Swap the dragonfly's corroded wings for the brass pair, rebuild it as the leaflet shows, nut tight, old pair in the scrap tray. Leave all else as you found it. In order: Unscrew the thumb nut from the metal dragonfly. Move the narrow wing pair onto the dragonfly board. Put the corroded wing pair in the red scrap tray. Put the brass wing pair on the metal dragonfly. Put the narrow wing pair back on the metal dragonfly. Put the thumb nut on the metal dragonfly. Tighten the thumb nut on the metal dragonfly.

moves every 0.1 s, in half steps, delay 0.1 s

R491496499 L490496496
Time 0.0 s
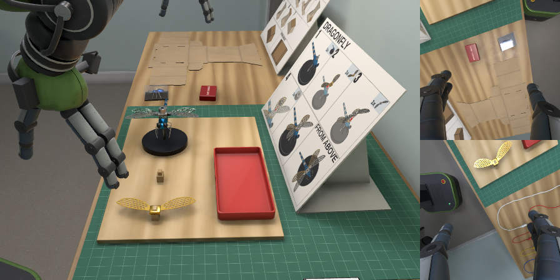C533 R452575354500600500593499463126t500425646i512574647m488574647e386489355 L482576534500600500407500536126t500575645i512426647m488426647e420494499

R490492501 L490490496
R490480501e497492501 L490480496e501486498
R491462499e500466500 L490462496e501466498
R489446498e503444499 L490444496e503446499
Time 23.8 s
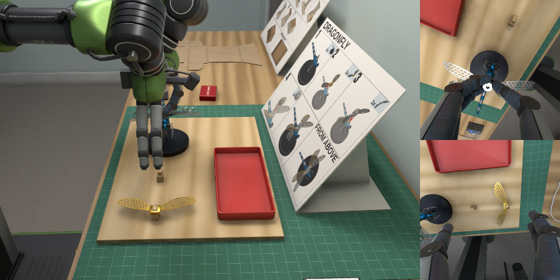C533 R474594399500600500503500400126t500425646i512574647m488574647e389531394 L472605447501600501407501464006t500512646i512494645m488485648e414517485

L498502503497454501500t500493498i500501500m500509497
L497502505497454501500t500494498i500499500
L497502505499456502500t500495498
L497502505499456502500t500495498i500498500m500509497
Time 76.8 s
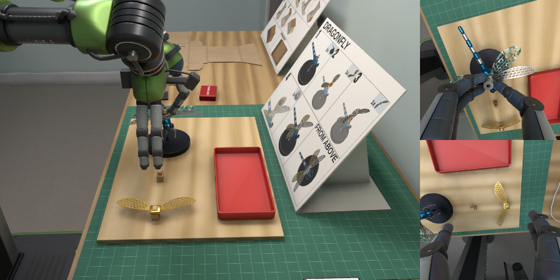C533 R474594399500600500503500400126t500425646i512574647m488574647e389531394 L474605447499600499596500472014t500516645i512484647m488485647e384530496

Lt500498500i500505500m500505500
Lt500490496i500508497m500508497
Lt500481490i500515493m500516493
Lt500477487i500517491m500518491
Lt500480489i500515493m500516492
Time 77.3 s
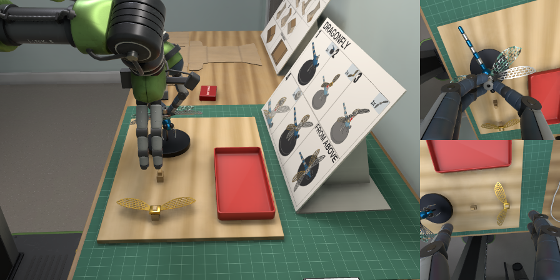C533 R474594399500600500503500400126t500425646i512574647m488574647e389531394 L474605447499600499596500472007t500512645i512488646m488489647e384530496

L497498501498494499500t500479489i500517492m500518491
L497496501498484499500t500477488i500519491m500520490
L496496502498472499500t500476487i500520491m500521490
L497498501501464498500
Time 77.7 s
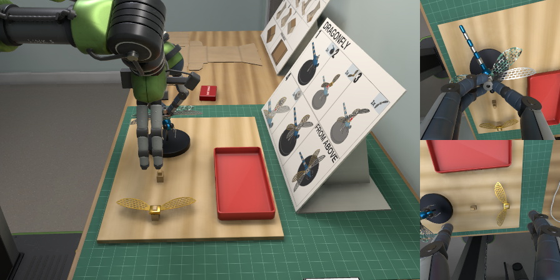C533 R474594399500600500503500400126t500425646i512574647m488574647e389531394 L474605447499600498597500476006t500512644i512488646m488488647e384530496

L497498501501462498500
L497498501501460498500
L497498501498458499500
L497498501498458499500i500517492
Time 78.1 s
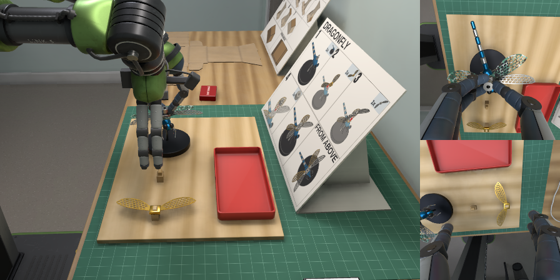C533 R474594399500600500503500400126t500425646i512574647m488574647e389531394 L474605448500600499600500498006t500512644i512490646m488488647e385530495

L498496499498456499500
L498496499500456500500t500477488i500515493
L498496499501456498500
L498496499499456497500t500478489i500512494m500522490
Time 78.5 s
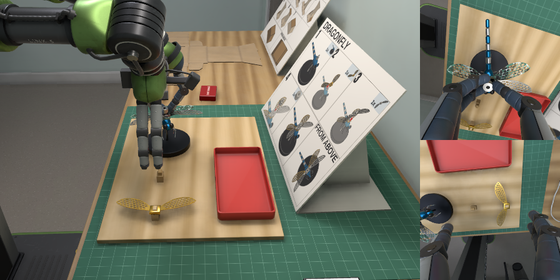C533 R474594399500600500503500400126t500425646i512574647m488574647e389531394 L473605448499600499597501522005t500512644i512492645m488486647e387529493

L498496499499454497500
L499498497498454499500
L500498500500454500500t500480490i500508496
L501498498501454498500
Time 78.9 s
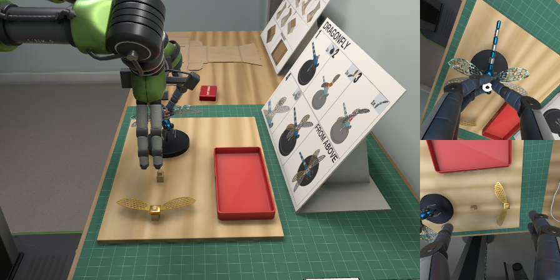C533 R474594399500600500503500400126t500425646i512574647m488574647e389531394 L473605448500600499589501546004t500510644i512494645m488485648e389528490

L503496499501454498500t500482491i500507497m500523490
L501496498501454498500
L500498500501452498500i500506497
L500498500501452498500t500483492i500505498
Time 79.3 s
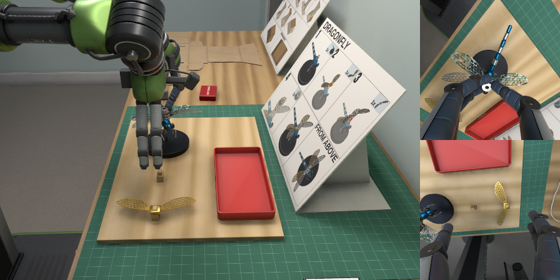C533 R474594399500600500503500400126t500425646i512574647m488574647e389531394 L473605448500600499574501567004t500510644i512494645m488483648e393527487

L500498500501452498500
L502498501501454498500t500485493i500503499m500525489
L500498500501454498500
L502496501501454498500t500486493i500499500
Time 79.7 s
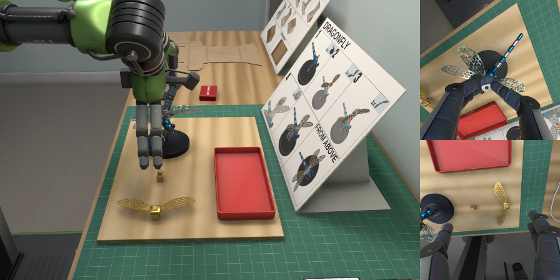C533 R474594399500600500503500400126t500425646i512574647m488574647e389531394 L473605448500600499553501584004t500509644i512496644m488481649e396525484

L500496500501454498500m500527487
L500496500503454499500t500487494m500529486
L499496502503456499500
L499496502500456500500t500486493i500501500m500529486
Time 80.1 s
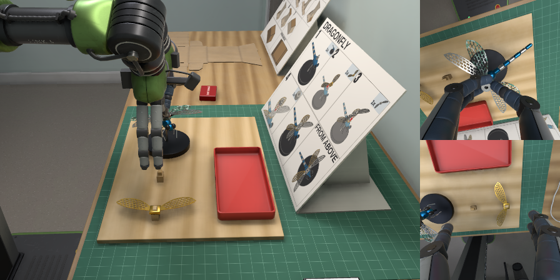C533 R474594399500600500503500400126t500425646i512574647m488574647e389531394 L473605448501600499530500595003t500509644i512496644m488483648e400523481

L498498503500458500500
L498498503500458500500
L500496504500458500500
L500496504500458500500i500500501m500528487
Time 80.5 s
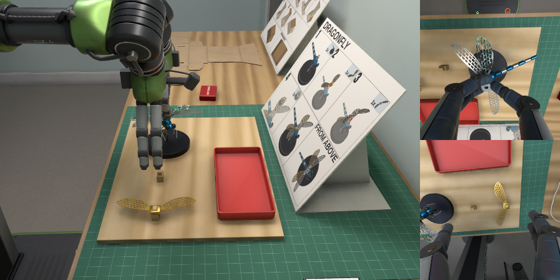C533 R474594399500600500503500400126t500425646i512574647m488574647e389531394 L473605448501600500506500600002t500509644i512496644m488483648e405520479

L501496503500460500500
L500496504500462500500
L498496503500468500500t500487494i500499501m500525488
hold
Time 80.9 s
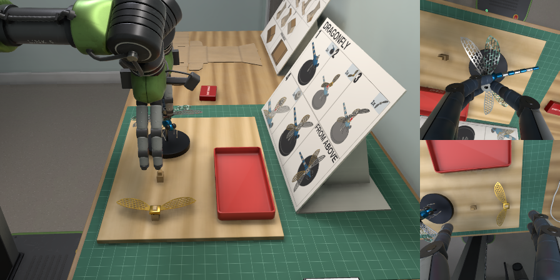C533 R474594399500600500503500400126t500425646i512574647m488574647e389531394 L473605447502600500483501599002t500509644i512496644m488483648e408518477

Lt500488495i500498501
Li500497501m500524489
hold
Lt500489495
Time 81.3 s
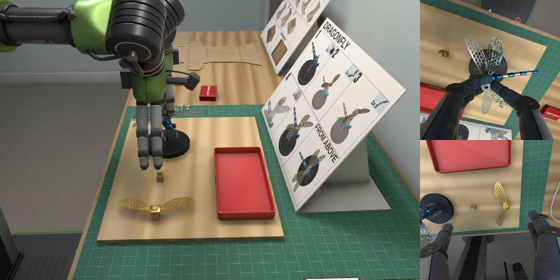C533 R474594399500600500503500400126t500425646i512574647m488574647e389531394 L472605447501600500478500597003t500509644i512495645m488483648e409517477

Lt500492497m500518493
Lt500497499i500499500m500507498
L499496502t500501500m500499500
Lt500502500i500498500m500499500
Lt500504500i500496500m500498499
L502496501t500504500i500495500m500497499
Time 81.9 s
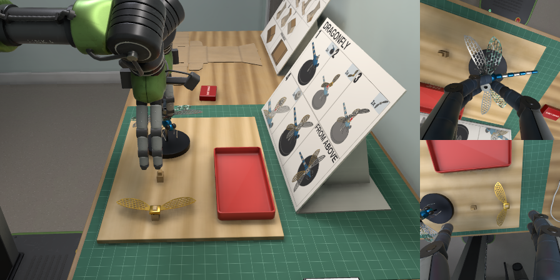C533 R474594399500600500503500400126t500425646i512574647m488574647e389531394 L472604448501600500477500597007t500510644i512494644m488480649e409517477

L506494499500500500500t500509500i500485501m500494498
Lt500509501i500482502
Li500481503m500498499
Lt500504501i500487502m500503500
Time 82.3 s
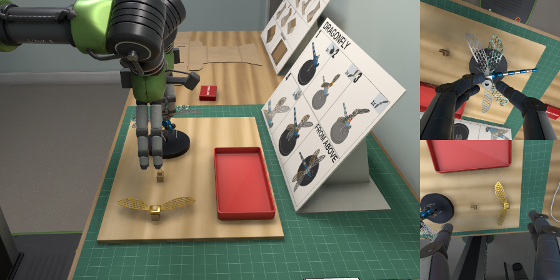C533 R474594399500600500503500400126t500425646i512574647m488574647e389531394 L473604447501600500477500597025t500519645i512480645m488475647e410516476

Li500498501m500504500
L496498502i500504500
Li500506500m500502500
hold
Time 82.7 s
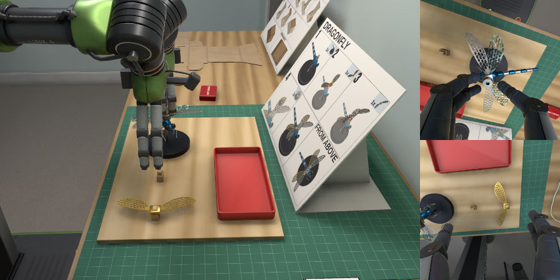C533 R474594399500600500503500400126t500425646i512574647m488574647e389531394 L473604447501600500477500597028t500522645i512476647m488478647e410516476

Lt500497500i500504500m500504500
L497500501t500497499i500502499m500503499
L496502500t500488496i500509497m500509497
Lt500497499i500503499m500503499
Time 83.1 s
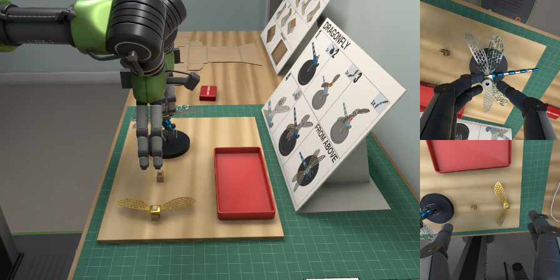C533 R474594399500600500503500400126t500425646i512574647m488574647e389531394 L473604447501600500477500597022t500519645i512480646m488481646e410516476

L494502501t500490497i500508498m500508498
Lt500502501i500499501m500499501
Lt500497500i500502500m500502500
L496500502t500496499i500503499m500503499
Lt500497499i500502499m500502499
Lt500499500i500502500m500502500
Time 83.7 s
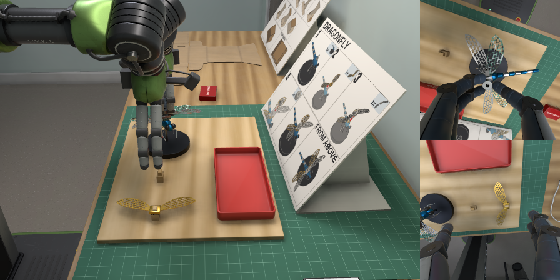C533 R474594399500600500503500400126t500425646i512574647m488574647e389531394 L473605447501600500477500597010t500512643i512485645m488485645e410516476

Lt500501501i500500501m500501501
Li500499501m500500501
Lt500501501
Lt500495498i500504499m500505498
L497498501t500487494i500510496m500511496
Lt500490496i500508497m500509497
Lt500489495i500508497m500510496
Lt500487493i500510496m500512495
Lt500485493i500511496m500513495
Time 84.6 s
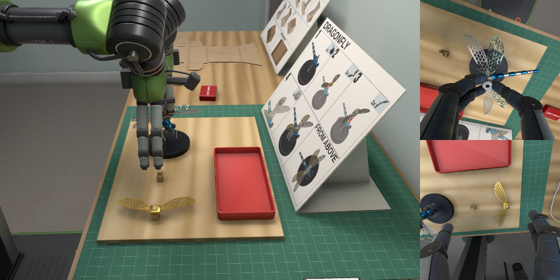C533 R474594399500600500503500400126t500425646i512574647m488574647e389531394 L473605447501600500477500597007t500511643i512487645m488486645e410516476

Lt500484493i500512496m500514495
Lt500482491i500514494m500517493
L497496501500494500500t500480489i500516493m500518492
L497496501500484500500t500477487i500517492m500520491
L497496501500472500500
L497496501500466500500
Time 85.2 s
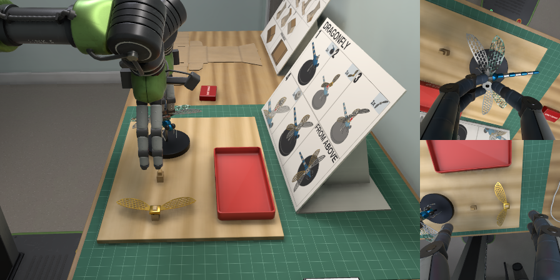C533 R474594399500600500503500400126t500425646i512574647m488574647e389531394 L473605447501600500472500596006t500511643i512488645m488487645e411516476

L497496501500464500500t500480489i500514493m500518492
L497496501500464500500t500481490i500513494m500517492
L497496501500462500500t500485493i500509496m500514494
L497496501500460500500t500483491i500511495m500516493
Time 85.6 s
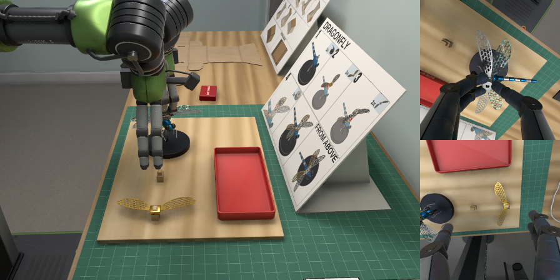C533 R474594399500600500503500400126t500425646i512574647m488574647e389531394 L472605447501600500453500588006t500511643i512489645m488487645e414514475

L497496501500460500500t500485493i500509496m500514494
L497496501500460500500
L497494501500460500500t500482491i500512495m500516493
L497494501500460500500t500483492i500511496
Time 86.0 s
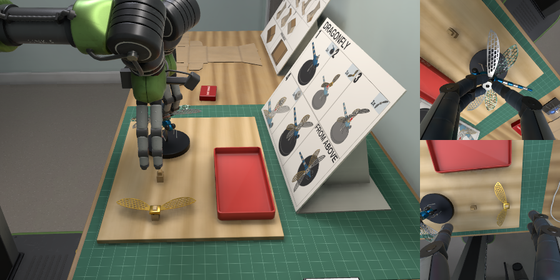C533 R474594399500600500503500400126t500425646i512574647m488574647e389531394 L472605447501600501434500575006t500511643i512489645m488487645e417512475

L497494501500460500500t500485493i500510496m500514494
L499494502500460500500
L499494502499460502500
L497494501499460502500t500482491i500512495m500516493
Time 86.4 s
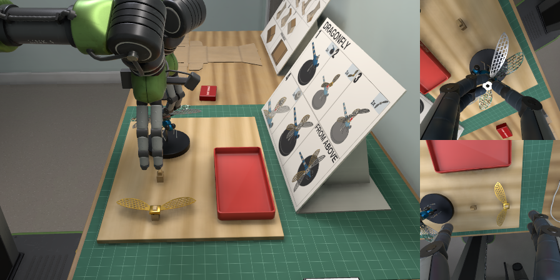C533 R474594399500600500503500400126t500425646i512574647m488574647e389531394 L472604447501600501418500558006t500511643i512489645m488487645e419511475

L497494501500460500500t500480489i500514493m500518491
L497494501500460500500t500477487i500516492m500520490
L497494501500462500500
L499494502500462500500
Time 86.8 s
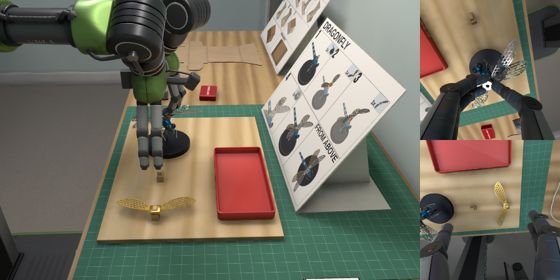C533 R474594399500600500503500400126t500425646i512574647m488574647e389531394 L472604446500600502407500537006t500511643i512489645m488487645e420510477

L499494502500464500500t500478488
L496494502498464499500
L496494502498472499500
hold
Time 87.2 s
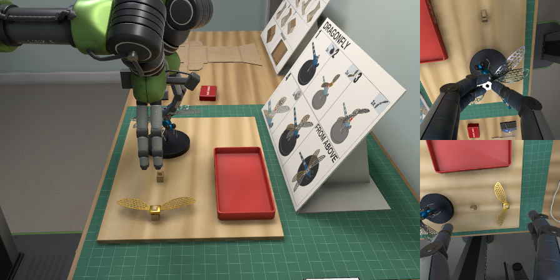C533 R474594399500600500503500400126t500425646i512574647m488574647e389531394 L472604446500600501401500517006t500511643i512489645m488487645e420510478

L498494503500494500500
hold
hold
hold
L499494502500488500500
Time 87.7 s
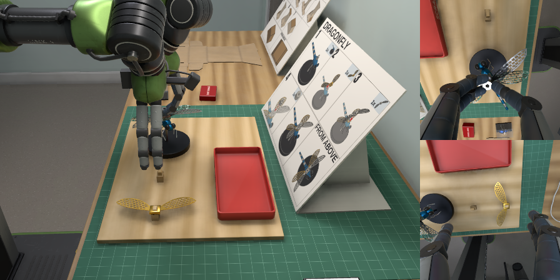C533 R474594399500600500503500400126t500425646i512574647m488574647e389531394 L472604446500600501401500512006t500511643i512489645m488487645e420511479

L499494502500474500500
L499494502500464500500
L499494502500460500500
L499494502498460499500
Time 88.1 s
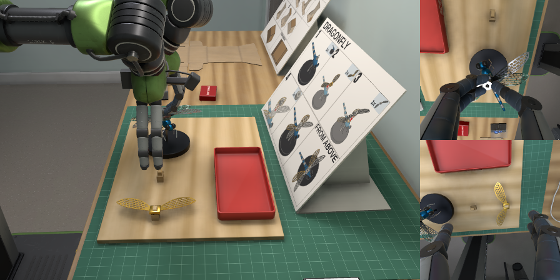C533 R474594399500600500503500400126t500425646i512574647m488574647e389531394 L472604446500600502400500501006t500511643i512489645m488487645e419512480

L496494502500460500500
L497494501498458499500
L497494501500458500500
L497494501498456499500
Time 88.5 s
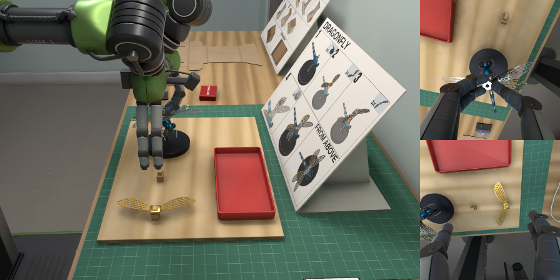C533 R474594399500600500503500400126t500425646i512574647m488574647e389531394 L472604446499600502402500478006t500511643i512489645m488487645e417514483

L499494502500456500500
L497494501498456499500
L500494500500456500500
L499494502498456499500
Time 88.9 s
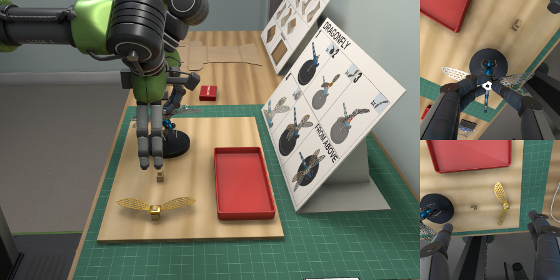C533 R474594399500600500503500400126t500425646i512574647m488574647e389531394 L472604446499600501411500454005t500511643i512489645m488487645e414517486

L499494502500456500500
L499496502498454499500
L499496502499454502500
L499496502498454499500
